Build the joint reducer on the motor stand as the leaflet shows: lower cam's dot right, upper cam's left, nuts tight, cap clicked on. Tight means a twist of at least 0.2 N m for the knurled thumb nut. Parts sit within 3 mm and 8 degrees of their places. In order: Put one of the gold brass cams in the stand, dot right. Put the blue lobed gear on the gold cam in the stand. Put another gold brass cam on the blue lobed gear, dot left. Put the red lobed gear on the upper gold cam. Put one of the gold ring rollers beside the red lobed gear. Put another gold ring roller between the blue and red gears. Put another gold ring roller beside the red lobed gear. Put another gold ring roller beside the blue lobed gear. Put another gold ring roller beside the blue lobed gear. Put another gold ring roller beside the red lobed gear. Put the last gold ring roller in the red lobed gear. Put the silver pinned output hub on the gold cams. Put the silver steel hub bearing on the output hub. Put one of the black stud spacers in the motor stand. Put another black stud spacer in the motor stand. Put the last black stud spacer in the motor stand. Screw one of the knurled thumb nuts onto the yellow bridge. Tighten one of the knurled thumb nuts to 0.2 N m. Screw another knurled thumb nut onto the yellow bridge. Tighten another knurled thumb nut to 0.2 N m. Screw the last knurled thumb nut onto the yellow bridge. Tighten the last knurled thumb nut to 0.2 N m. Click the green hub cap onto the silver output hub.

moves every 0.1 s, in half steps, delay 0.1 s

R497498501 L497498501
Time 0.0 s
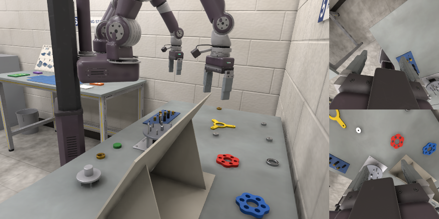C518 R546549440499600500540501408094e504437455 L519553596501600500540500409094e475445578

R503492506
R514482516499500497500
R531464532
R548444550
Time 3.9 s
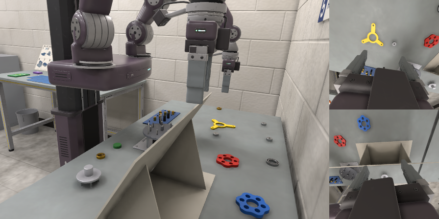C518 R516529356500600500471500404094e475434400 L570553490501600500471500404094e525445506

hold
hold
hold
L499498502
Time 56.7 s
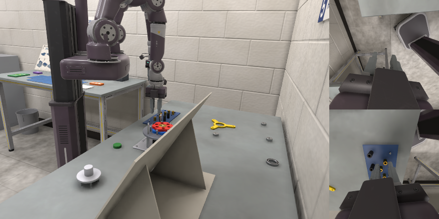C518 R493592513500600500403500524024e485465509 L485570615500600500438500422040e467446602

Re461508475 Le500500500
Re461508475 Le500500500
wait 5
R494512495 Le510496507
R491524491
R494528495
R497524496
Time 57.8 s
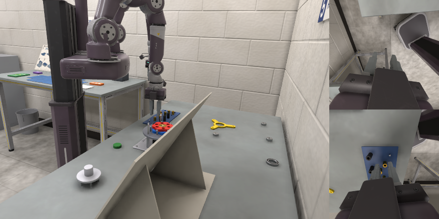C518 R492596512500600500403500524024e484469508 L485570615500600500438500422040e468446603

R497514496
hold
R498498499
R500498500500500500476
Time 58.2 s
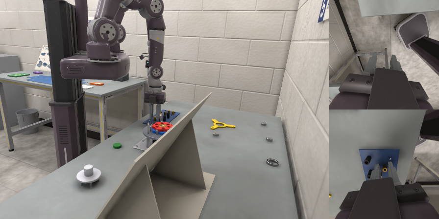C518 R492599512500600500403500524024e484471508 L485570615500600500438500422040e468446603

hold
hold
hold
hold
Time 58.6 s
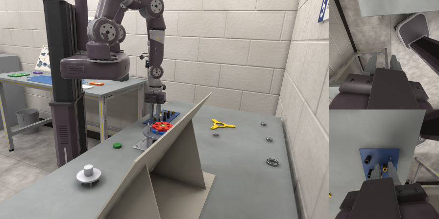C518 R492599512500600500403500524013e485471508 L485570615500600500438500422040e468446603

hold
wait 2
R497482496
R500464491
R508442472500494500500
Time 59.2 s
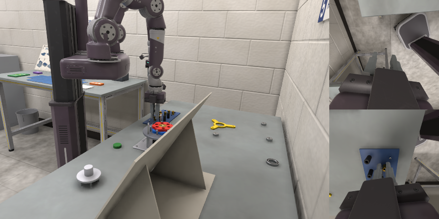C518 R492596512500600500403500524013e484468507 L485570615500600500438500422040e468446603

R514426451500488500500
R522426428500484500500
R527438408497480501500
R528454398497476501500
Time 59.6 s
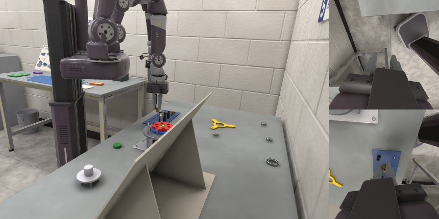C518 R496580500501600501401500514013e486452494 L485570615500600500438500422040e468446603

R528468393497476501500
R530478390498474499500
R529488387498474499500e534490416 Le498500499
R530498394497476501500
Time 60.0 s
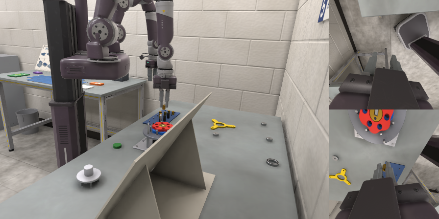C518 R503573480500600501400500497013e488447480 L485570615500600500438500422040e468446603

R528506406497480501500
R521514430498484499500
R513518453498488499500
R505518473
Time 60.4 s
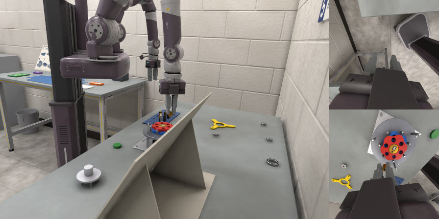C518 R509575461500600501402500482013e492449465 L485570614500600500438500422040e468446603

R501516489498498499500
R500508496
hold
hold
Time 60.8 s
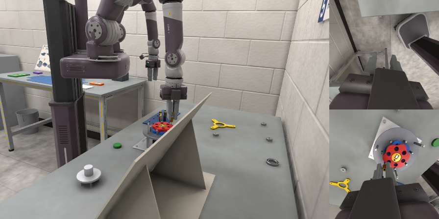C518 R510578457500600500402500479013e494452463 L485570614500600500438500422040e468446603

hold
hold
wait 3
R497502501
R497506501
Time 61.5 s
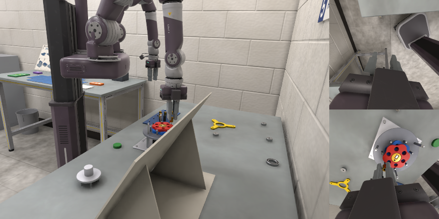C518 R510578457500600500402500479013e494452463 L485570614500600500438500422040e468446603

R497512501
R498516499
R500514500
R498510499
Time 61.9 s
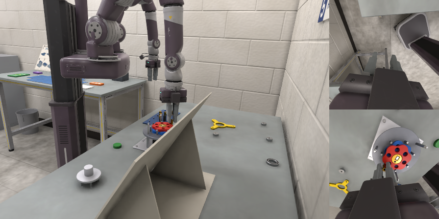C518 R510581457500600500402500479013e496455462 L485570614500600500438500422040e468446603

R498506499
R498506499
hold
hold
